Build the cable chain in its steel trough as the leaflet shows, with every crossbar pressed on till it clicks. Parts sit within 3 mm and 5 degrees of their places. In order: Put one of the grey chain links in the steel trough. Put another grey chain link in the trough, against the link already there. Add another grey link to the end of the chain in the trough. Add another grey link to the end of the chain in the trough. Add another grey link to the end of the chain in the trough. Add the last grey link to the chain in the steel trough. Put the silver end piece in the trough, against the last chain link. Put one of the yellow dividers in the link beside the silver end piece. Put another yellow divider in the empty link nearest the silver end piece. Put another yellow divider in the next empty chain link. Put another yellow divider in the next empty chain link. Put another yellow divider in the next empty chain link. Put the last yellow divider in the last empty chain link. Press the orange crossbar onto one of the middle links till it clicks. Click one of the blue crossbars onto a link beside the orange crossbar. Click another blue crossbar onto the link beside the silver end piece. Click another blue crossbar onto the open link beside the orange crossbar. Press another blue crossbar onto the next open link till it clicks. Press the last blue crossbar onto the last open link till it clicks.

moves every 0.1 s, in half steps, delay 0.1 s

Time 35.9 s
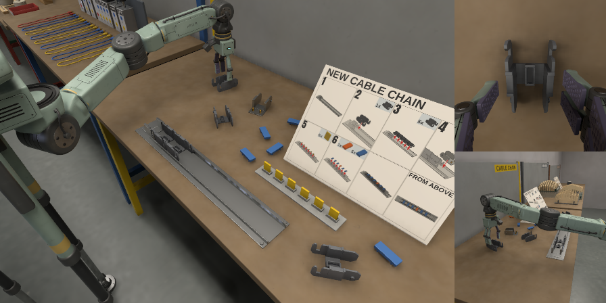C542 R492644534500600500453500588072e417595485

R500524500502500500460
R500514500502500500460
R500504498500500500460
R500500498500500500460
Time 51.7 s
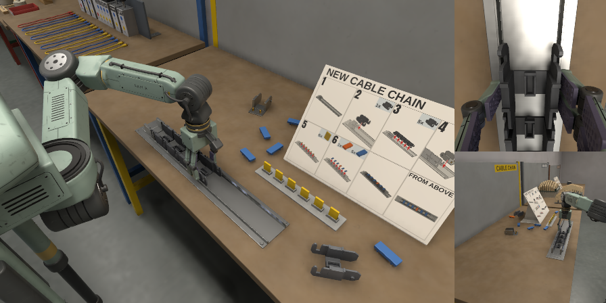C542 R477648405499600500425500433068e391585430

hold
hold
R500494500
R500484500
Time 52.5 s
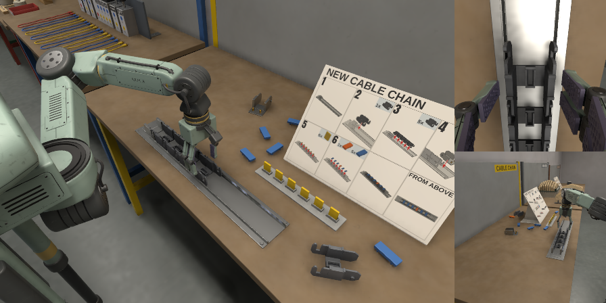C542 R477639405500600501425500433070e390582429

R500480500
R500492500
hold
hold
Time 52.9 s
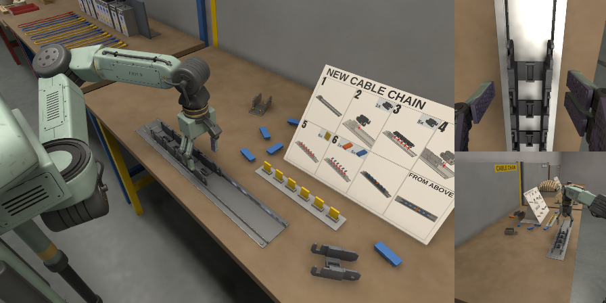C542 R477637405500600501426500433080e390580428

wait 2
B502499502
B510493506
B520485512
B530477518
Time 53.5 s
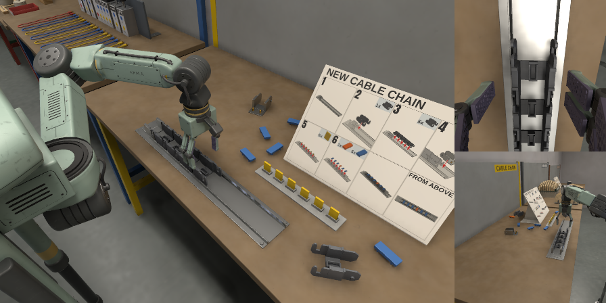C542 R480636407500600501427500432080e393580429

B538471522
R500500500 B545467526
B548465528
B550464530
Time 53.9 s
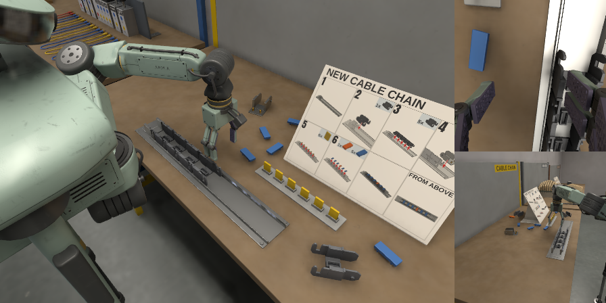C542 R496637417500600500432500426080e407580433

B548465529
B546467527
B538472523
B531477519
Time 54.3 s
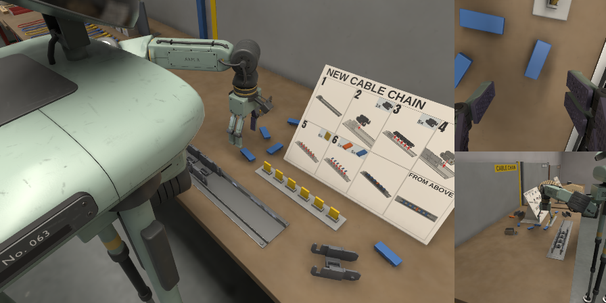C542 R511637430499600500439500421080e421580438

B521484513
B511492507
hold
hold
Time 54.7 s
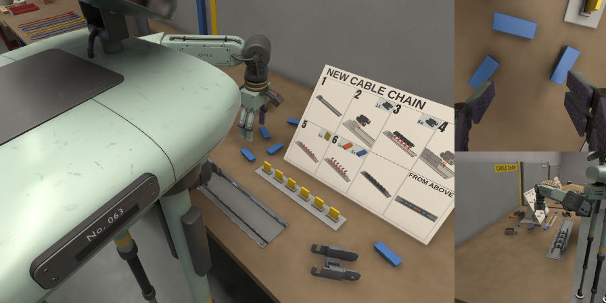C542 R516637434499600500441500419080e426580439

hold
hold
hold
hold
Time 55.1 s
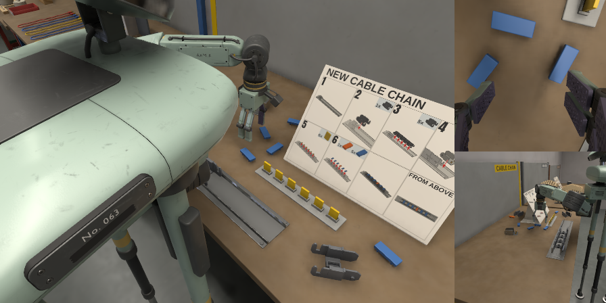C542 R515637434500600500441500420080e425580439

R510500514500502500500
R522500532500504500500
R537500551500506500500
R549500566500508500500
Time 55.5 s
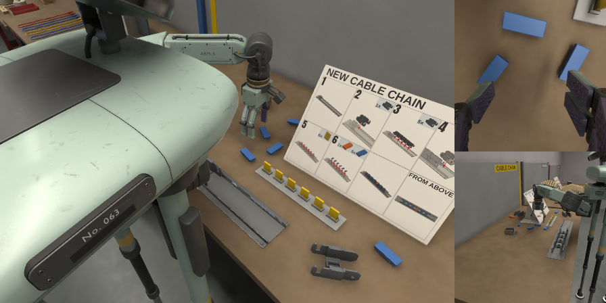C542 R520637441500600500438500421080e430581442

R557500575500510500500
R565500581502510500500e564504528
R570500576502510500500e572502526
R575500572502512500500e576508525
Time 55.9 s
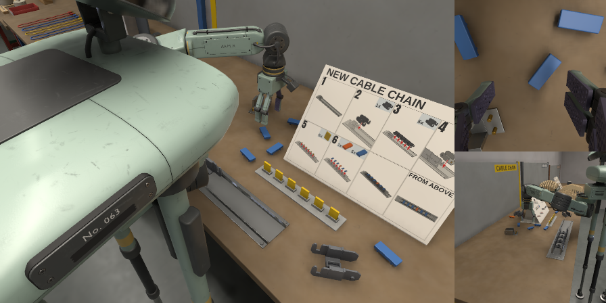C542 R534637457499600500433499426080e444583449

R585498562502512500500e586508522
R591496546502512500500e593506517
R598490521502512500500e597502509
R599486503503512497500e596502504
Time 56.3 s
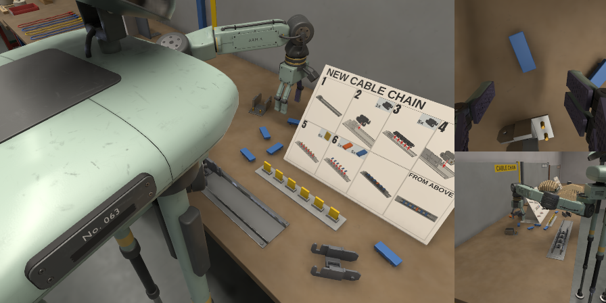C542 R553636467499600499426498433080e465584453

R601480486503512497500e596496495
R598478472501512498500e592490488
R593476461502512500500
R592476453502512500500
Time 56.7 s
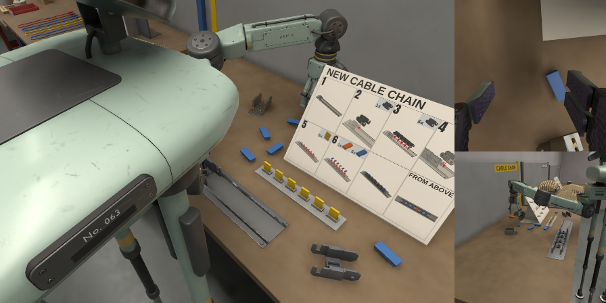C542 R575631462499600500420499440080e487583450

R589476450501512498500
R586476448501510498500e581490468
R584476447501510498500e581488462
R585474442500510500500e583492453
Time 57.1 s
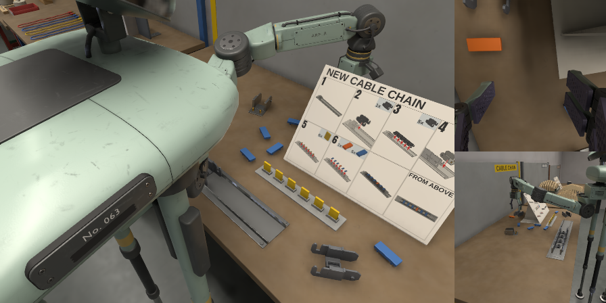C542 R594626451500600500415500447080e506581443

R581476443500510500500e582496449
R581476443501510498500e581496443
R576478447501510498500e580498439
R570480450502510500500e574500433
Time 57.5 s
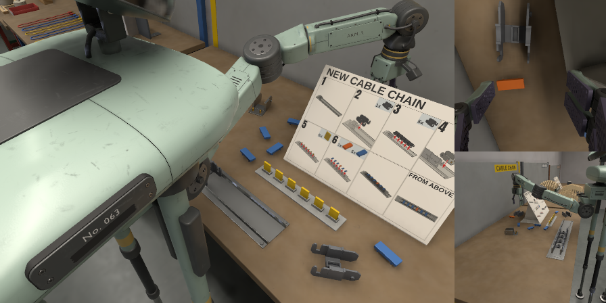C542 R612620438499600500411499454080e525581430

R553486463e557500445
R535490475500504498500e536500460
R516496490
R505498497
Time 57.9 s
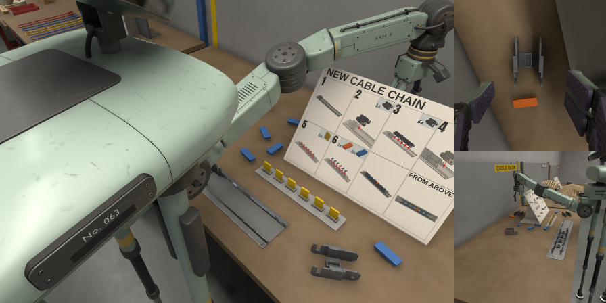C542 R620618432500600500410500457080e534581421

R500498500502500500500
hold
hold
R502504500
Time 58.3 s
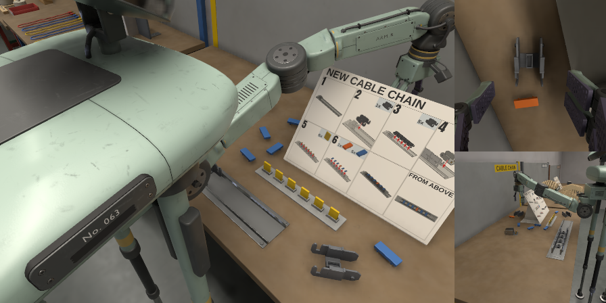C542 R620618432500600501410500457080e534581421

R505510495500502500500e500498498
R510520489502504500500e497492497
R511530485502506500500e495486495
R509542486500506500500e493484496
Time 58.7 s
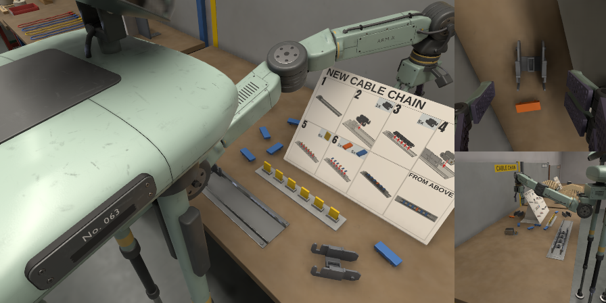C542 R622622430500600502409501459080e534579420

R506550490e493482496
R501554498e491482498
R495552505498500500500e489482498
R490548511498496499500e490480500
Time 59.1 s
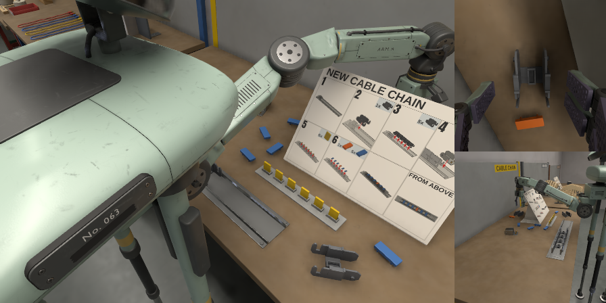C542 R622634430500600501408500460080e532575419

R491538513498494499500e491484498
R491528514498496500500e495490497
R494516510498498500500e498494499
Re498498500
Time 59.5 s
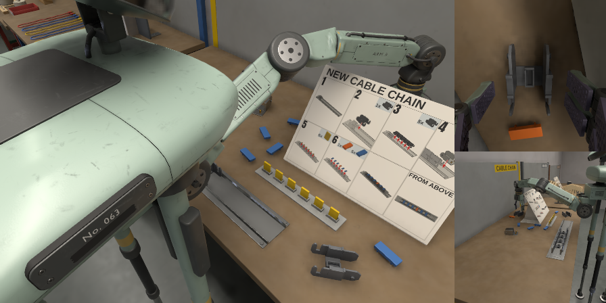C542 R620641432500600500410500457080e531573419

hold
hold
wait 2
Re503486487
Re505478476
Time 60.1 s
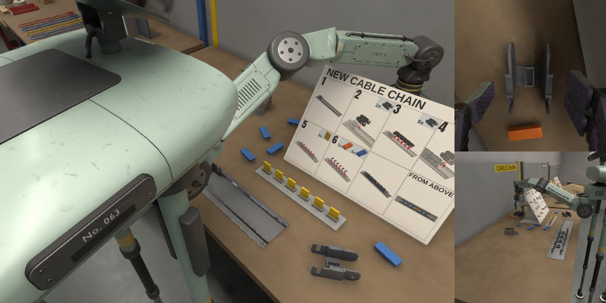C542 R620641432500600500410500457080e531572418

Re505480476
Re505484478
hold
hold
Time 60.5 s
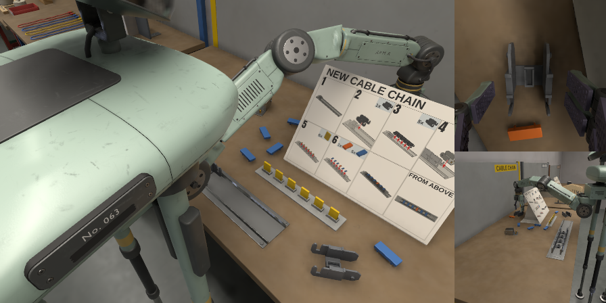C542 R620641432500600500410500457080e532568414

hold
R500502500
R500508500
R498522500500500502500e499516515
R499532502e496530528
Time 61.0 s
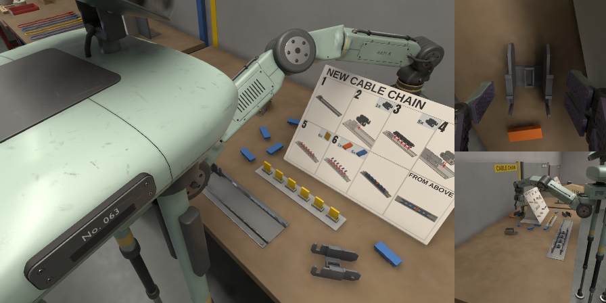C542 R620642432500600500410500457080e532570415

R501532504500498500500e493534532
R501522504e494526526
R501512504500500498500e496514515
Re498506507
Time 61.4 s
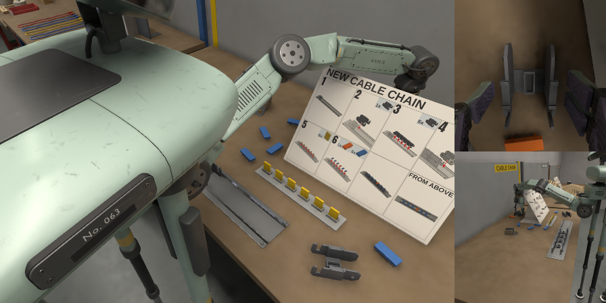C542 R620648433499600500410499457080e532576420

hold
hold
R500500500500500500460
R500500500500500500460
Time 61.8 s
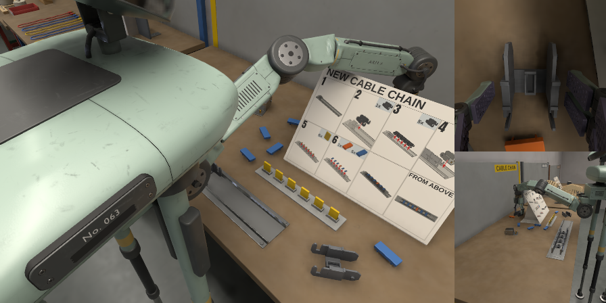C542 R620648433500600500410500457080e531576421

R501500498500500500460
R501500498500500500460
R500500500500500500460
R500500500500500500460
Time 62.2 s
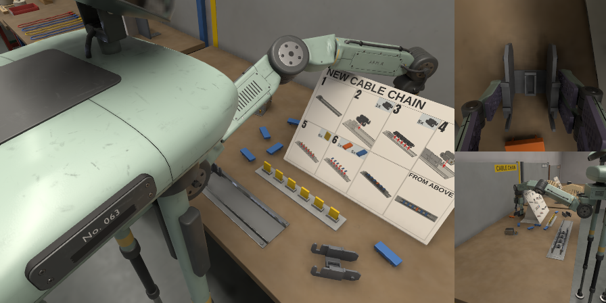C542 R620648433500600500410500457057e532576421

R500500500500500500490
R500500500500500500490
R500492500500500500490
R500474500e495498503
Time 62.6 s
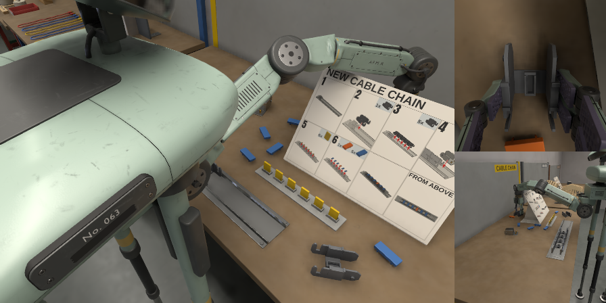C542 R620648433500600500410500457057e531576421

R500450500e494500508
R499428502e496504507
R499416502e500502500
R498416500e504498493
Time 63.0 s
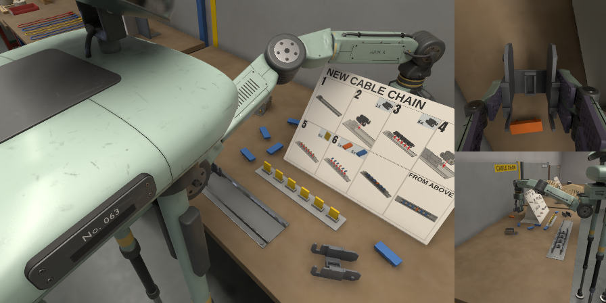C542 R620633433500600500410500457058e531576422

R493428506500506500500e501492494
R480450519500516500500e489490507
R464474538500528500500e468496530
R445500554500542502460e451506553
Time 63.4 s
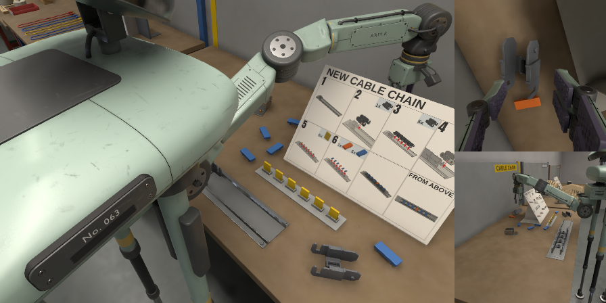C542 R616621437500600500405500468047e527574424

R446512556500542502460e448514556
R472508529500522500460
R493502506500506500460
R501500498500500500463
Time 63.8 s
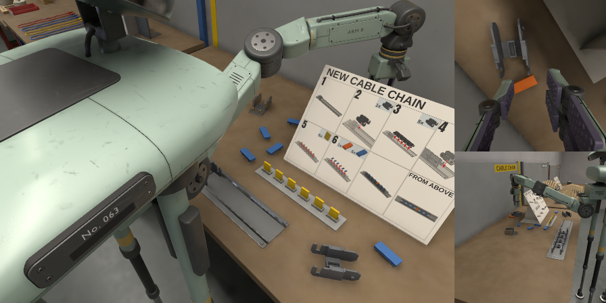C542 R609623445500600500401500487029e520576432

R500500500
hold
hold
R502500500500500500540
